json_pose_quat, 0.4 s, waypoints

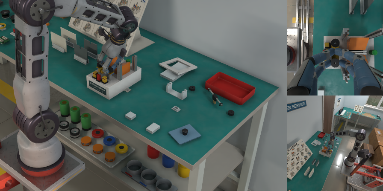R 694 19 119, -1 37 -93, 100 2 0, 0, tips 18 -6 143, 18 5 142, -18 17 146, -18 -17 146. Base. Camera -389 -1053 1100, 62 51 -59, 64 -76 2
{"arm": {"position": [0.694, 0.019, 0.119], "rotation": [0.136, -0.688, -0.700, -0.134], "gripper": 0.000, "thumb": [0.018, -0.006, 0.143], "index": [0.018, 0.005, 0.142], "middle": [-0.018, 0.017, 0.146], "ring": [-0.018, -0.017, 0.146]}, "base": [0.000, 0.000, 0.000]}

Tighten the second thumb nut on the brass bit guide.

{"arm": {"rotation": [0.135, -0.689, -0.699, -0.134], "gripper": 0.021, "thumb": [0.018, -0.022, 0.146], "index": [0.018, 0.022, 0.146], "middle": [-0.018, 0.022, 0.146], "ring": [-0.018, -0.021, 0.146]}, "base": [0.000, 0.000, -0.001]}
